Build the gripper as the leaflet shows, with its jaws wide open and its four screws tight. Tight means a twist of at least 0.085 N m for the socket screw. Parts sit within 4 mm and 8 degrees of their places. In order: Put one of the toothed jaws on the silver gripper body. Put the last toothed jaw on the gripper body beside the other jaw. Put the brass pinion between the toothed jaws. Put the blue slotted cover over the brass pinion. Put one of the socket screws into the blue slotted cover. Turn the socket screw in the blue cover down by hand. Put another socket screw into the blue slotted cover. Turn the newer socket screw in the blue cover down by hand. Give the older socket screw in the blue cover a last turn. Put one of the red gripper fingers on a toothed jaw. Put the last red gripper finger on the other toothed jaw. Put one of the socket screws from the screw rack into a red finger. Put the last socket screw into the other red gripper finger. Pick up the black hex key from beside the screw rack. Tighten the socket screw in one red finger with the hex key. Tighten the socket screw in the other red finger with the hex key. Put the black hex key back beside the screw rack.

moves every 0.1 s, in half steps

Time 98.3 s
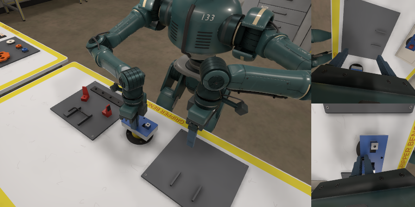C543 R486646375497600503547499588009e448602439 L535619347500600498441498420085e611572347

R500500500500534500500
hold
hold
R500500500500500500508
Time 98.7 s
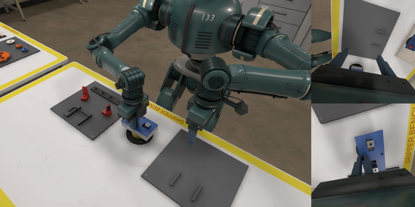C543 R486646375497600503559499580009e449602439 L535619347500600498440498420085e611572347

hold
hold
hold
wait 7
R500500500500488500500
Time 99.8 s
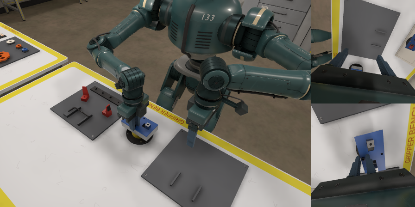C543 R486646375497600503560499580017e449602439 L535619347500600498440498420085e611572347

R500500500500464500500
R500500500500446500500
R500500500500438500500
R500500500500438500500
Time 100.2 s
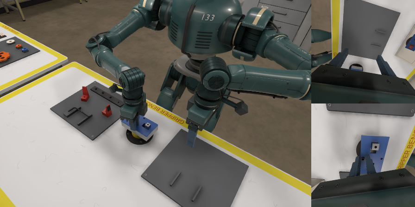C543 R486646375496600502528499596017e448601439 L535619347500600498440498420085e611572347

R498500500500438500500
R498500500500438500500
R500500500500438500500
R500500500500438500500
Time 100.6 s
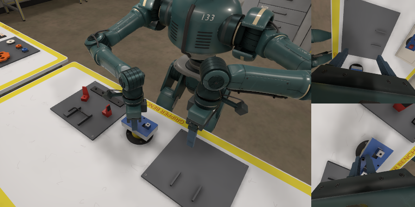C543 R486646375496600500483499598017e447599439 L535619347500600498440498420085e611572347

R500500500500438500500
R500498500500438500500
R500500500500438500500
R500500500500438500500
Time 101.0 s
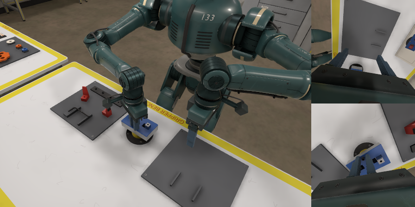C543 R486646375496600499445499583017e447597439 L535619347500600498440498420085e611572347

R500500500500438500500
R500500500500438500500
R500500500500438500500
R500500500500438500500
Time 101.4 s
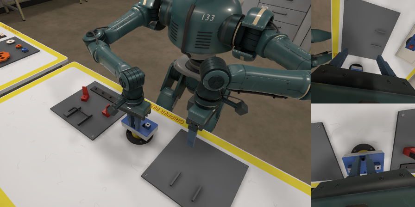C543 R486646376497600497411499545017e446595439 L535619347500600498440498420085e611572347

R500500500500438500500
R498500500500438500500
R498500500500438500500
R500500500500438500500
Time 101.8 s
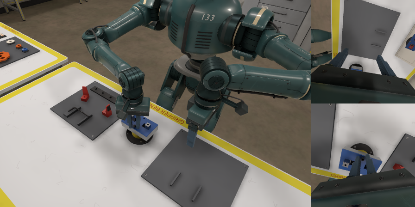C543 R486646376499600496400499506017e446593439 L535619347500600498440498420085e611572347

R502500500500438500500
R502500500500438500500
R500500500500438500500
R500500500500438500500
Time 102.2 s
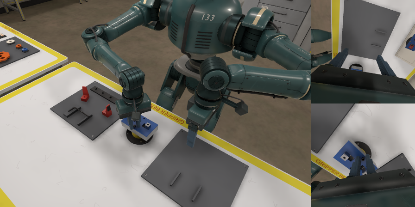C543 R486646376501600496411499455017e445592439 L535619347500600498440498420085e611572347

R500500500500438500500
R502498500500438500500
R500500500500450500500
R500500500500474500500
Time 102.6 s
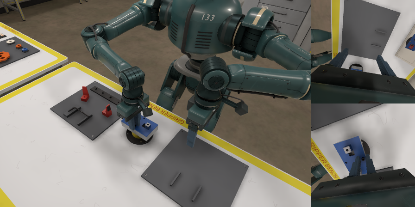C543 R486646375502600497438499421017e445591439 L535619347500600498440498420085e611572347

hold
hold
hold
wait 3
R500500500500500500496
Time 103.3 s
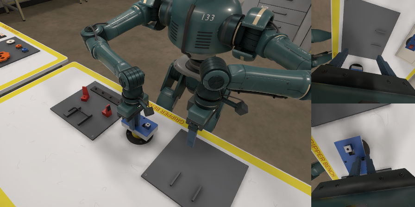C543 R486646375502600497440499420017e445591439 L535619347500600498440498420085e611572347

hold
R500500500500500500497
R500500500500500500497
R500500500500500500497
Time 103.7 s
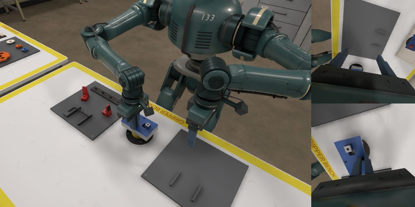C543 R486646375502600497440499420010e445591439 L535619347500600498440498420085e611572347

hold
hold
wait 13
R500500500500514500500
R500500500500546500500
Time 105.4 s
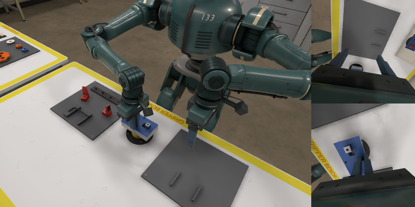C543 R486646375502600497437499422009e445591439 L535619347500600498440498420085e611572347

R500500500500570500500
R500500500500578500500
R500500500500580500500
R500500500500580500500
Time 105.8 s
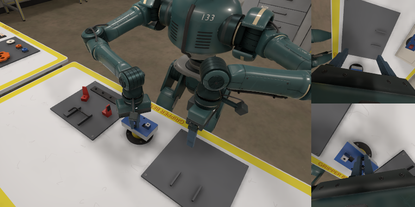C543 R486646376500600496406499467009e445592439 L535619347500600498440498420085e611572347

R500500500500580500500
R500500498500580500500
R500500498500580500500
R500500500498580500500
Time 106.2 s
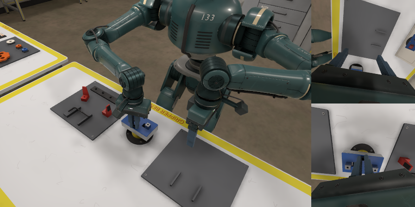C543 R486646376498600497406499533009e446594439 L535619347500600498440498420085e611572347

R500500500498580500500
R500500500500580500500
R500500500500578500500
R500500500500580500500
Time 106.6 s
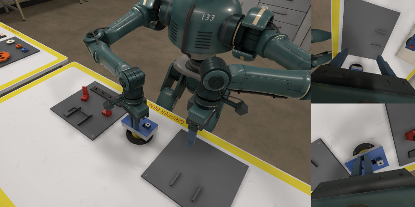C543 R486646375496600498441499581009e446596439 L535619347500600498440498420085e611572347

R500500500500580500500
R500500500500580500500
R500500500500580500500
R500500500500580500500
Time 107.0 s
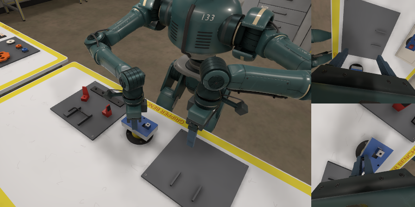C543 R486646375496600501496499600009e447598439 L535619347500600498440498420085e611572347

R500500500500580500500
R500500500500580500500
R500500500500580500500
R500500500500564500500
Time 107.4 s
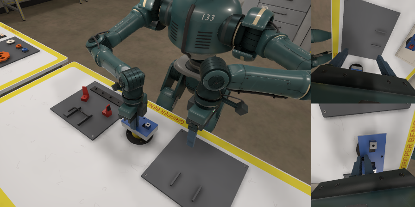C543 R486646375497600503553499585009e448600439 L535619347500600498440498420085e611572347

R500500500500532500500
hold
hold
R500500500500500500507
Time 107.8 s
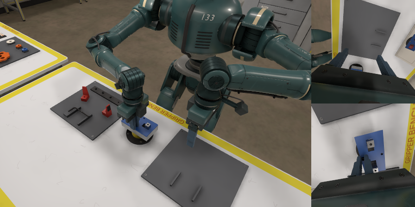C543 R486646375497600503559499580010e448601439 L535619347500600498440498420085e611572347

hold
hold
hold
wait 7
R500500500500488500500
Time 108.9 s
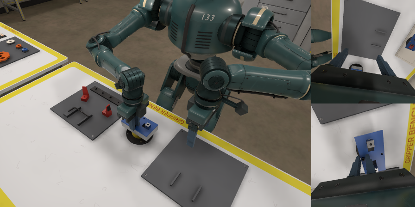C543 R486646375497600503560499580016e448601439 L535619347500600498440498420085e611572347

R500500500500464500500
R500500500500446500500
R500500500500438500500
R500500500500438500500
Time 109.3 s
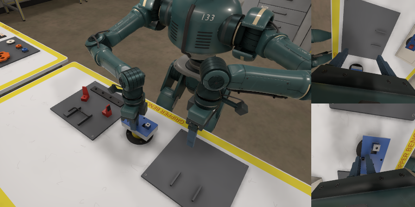C543 R486646375496600502522499597016e448599439 L535619347500600498440498420085e611572347

R500500500500438500500
R498500500500438500500
R498500500500438500500
R500500500500438500500
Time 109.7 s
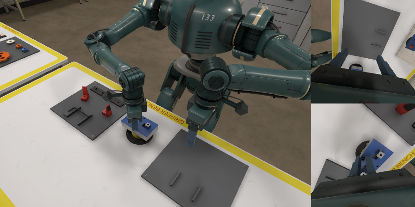C543 R486646375496600500477499597016e447597439 L535619347500600498440498420085e611572347

R500500500500438500500
R500500500500438500500
R498500500500438500500
R500500500500438500500
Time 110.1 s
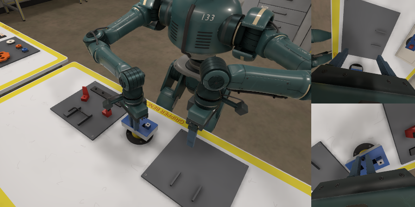C543 R486646375496600498435499576016e446596439 L535619347500600498440498420085e611572347

R500500500500438500500
R500500500500438500500
R500500500500438500500
R502500500500438500500
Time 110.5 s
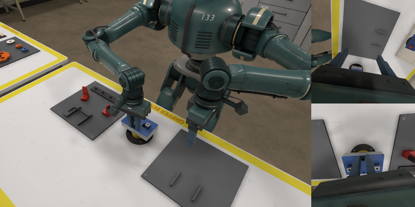C543 R486646375497600497410499544016e446594439 L535619347500600498440498420085e611572347

R502500500500438502500
R500500500500438500500
R500500500500438500500
R500500500500440500500
